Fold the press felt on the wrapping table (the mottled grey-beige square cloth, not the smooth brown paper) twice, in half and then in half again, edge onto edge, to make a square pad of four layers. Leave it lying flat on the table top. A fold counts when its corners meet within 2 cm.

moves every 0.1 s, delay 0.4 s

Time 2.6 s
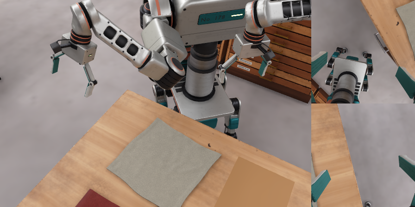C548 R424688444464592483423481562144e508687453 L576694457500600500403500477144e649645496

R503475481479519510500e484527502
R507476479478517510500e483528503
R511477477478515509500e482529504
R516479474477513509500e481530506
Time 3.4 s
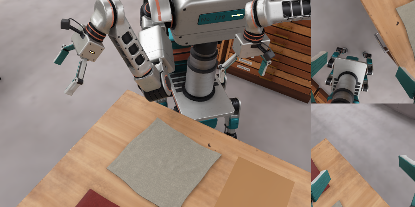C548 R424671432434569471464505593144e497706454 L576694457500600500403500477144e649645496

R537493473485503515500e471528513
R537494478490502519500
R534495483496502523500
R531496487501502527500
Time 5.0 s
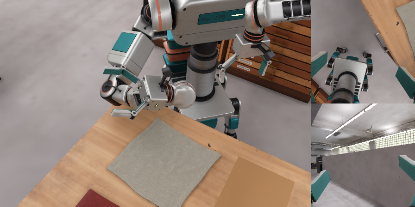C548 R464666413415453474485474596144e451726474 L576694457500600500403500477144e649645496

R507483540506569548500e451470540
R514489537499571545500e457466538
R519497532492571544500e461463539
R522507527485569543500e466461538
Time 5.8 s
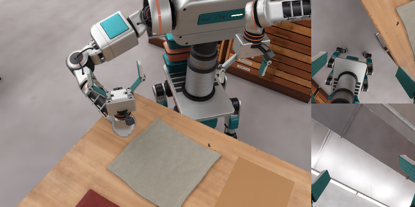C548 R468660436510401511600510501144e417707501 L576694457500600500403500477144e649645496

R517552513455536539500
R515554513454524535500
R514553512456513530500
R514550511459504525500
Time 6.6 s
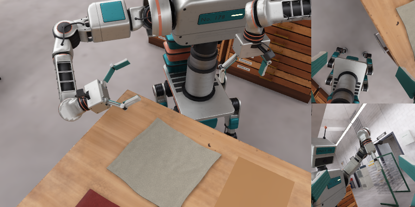C548 R481688446592466519523510403144e409690514 L576694457500600500403500477144e649645496

R512539494469489517500
R509535491471489516500
R506532488473489515500e512503478
R504529484474489515500
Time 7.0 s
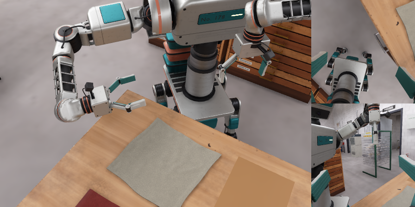C548 R486703448594496533531477408144e412694508 L576694457500600500403500477144e649645496

R503527480475489516500
R501523478475489516500
R499520476476490515500
R497516474477490515500
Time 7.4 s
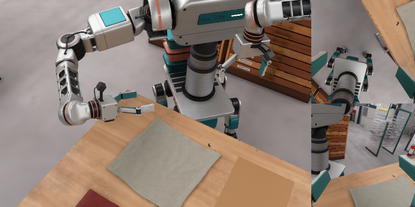C548 R489715445587526541549455425144e416696499 L576694457500600500403500477144e649645496

R495513472479491515500
R494509470480491515500
R493505470480491514500
R493502470481491514500
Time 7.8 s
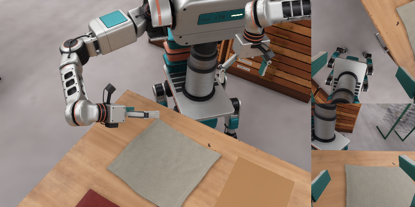C548 R489723437575553540566447447144e421695492 L576694457500600500403500477144e649645496

R491499470482492514500
R490497471484493514500
R489495472484493513500e511491487
R487494473485493513500e510492490
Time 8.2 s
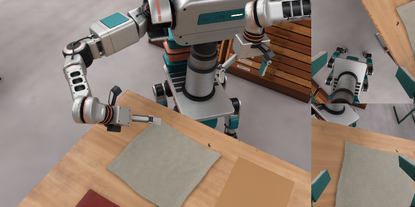C548 R487726427560573533580449468144e425692485 L576694457500600500403500477144e649645496

R486494475486494513500e509492490
R484493477488494513500e508489492
R482493479489494513500e506488495
R480493481490494513500e505490496
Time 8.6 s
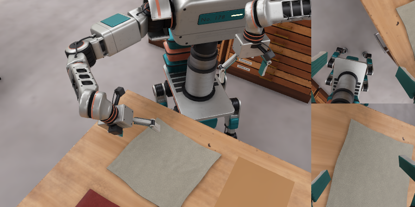C548 R483725417545587522589458485144e429689480 L576694457500600500403500477144e649645496

R477494483491495512500
R475495486492495512500
R474496489493495511500
R474497491494495511500
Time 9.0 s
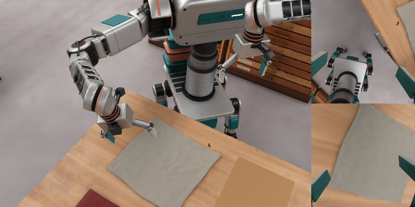C548 R478723409530595512596471497144e432685478 L576694457500600500403500477144e649645496

R474499493496495510500
R475500495497496509500
R477500496498497508500
R479500498498497507500
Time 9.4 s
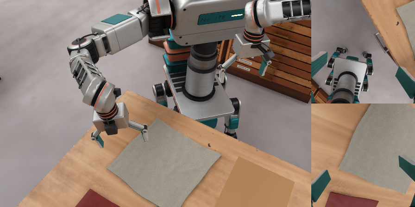C548 R469721405516599504599484505144e432682478 L576694457500600500403500477144e649645496

R483500499498497506500e498500501
R487500499499498505500
R492500499
R496500499
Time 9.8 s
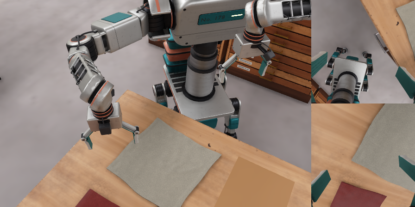C548 R461721403505600501599494510144e431680479 L576694457500600500403500477144e649645496

hold
hold
R500507500500500500462 L505500503
R500515500499500500460e496504503 L512500506
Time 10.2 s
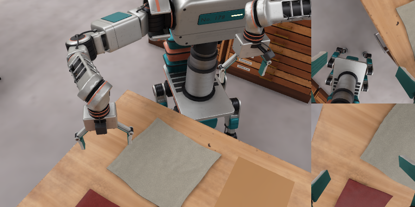C548 R456721403500600500599500512144e431680479 L576694457500600500403500477144e649645496

R500528500499500500460e494509505 L522500511
R500536500 L530500515
R500541500500500500460 L535500518
R500540500500500500460 L535500519
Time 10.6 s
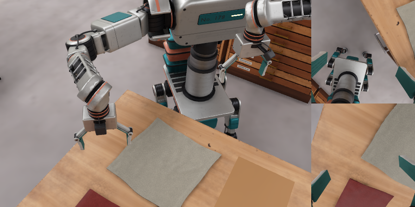C548 R456723402500600500599500512143e431680479 L578694458500600500403500477144e651645497

R500533500500500500460 L530500516
R500524500499500500460 L523500512
R500514500499500500460 L513500507
R500506500499500500477
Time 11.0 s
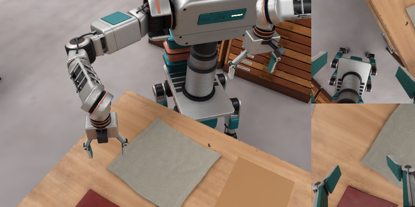C548 R456736402500600500599500512102e429685481 L589694463499600500403499477144e663645500

R500502500500500500500
hold
hold
L500500500
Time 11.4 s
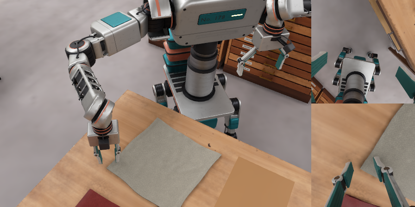C548 R456742402500600499599501512040e428688481 L595694467499600500403499477144e670645502

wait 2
R500501499
R500502498
R500504496501499499500
R501504495
R501504495
R501504495500500500500
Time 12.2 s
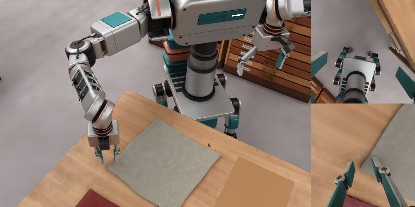C548 R456742402500600500599501512040e428688481 L595694467500600500403500477144e669645502

R500504495
R500505495
R500505495
R501504495
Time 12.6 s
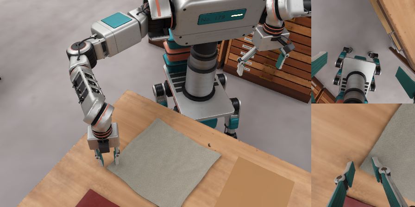C548 R456744400500600500599500513040e430689480 L595694467500600500403500477144e669645502

R501504496
R501506498
R500507499
R499507500
